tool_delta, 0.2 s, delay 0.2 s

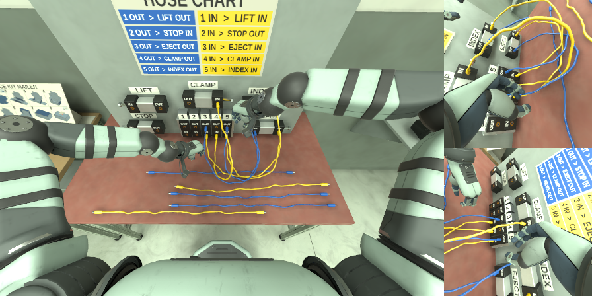R 73 416 420, 12 97 19, -65 -7 75, 21, tips 13 23 105, 20 56 105, 5 56 105, -8 34 55. L -107 583 384, -9 97 21, -74 8 -67, 21, tips 13 -23 105, 20 -56 105, 5 -56 105, -8 -34 56. Base. Head 0 54. Camera 1548, 1 81 59, 100 -1 0

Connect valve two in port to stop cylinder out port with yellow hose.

R485503512501502500501t500500500i500500500m500500500r500500500 L498486507498501500501t500500500i500500500m500500500r500500500 B502498500 E500500
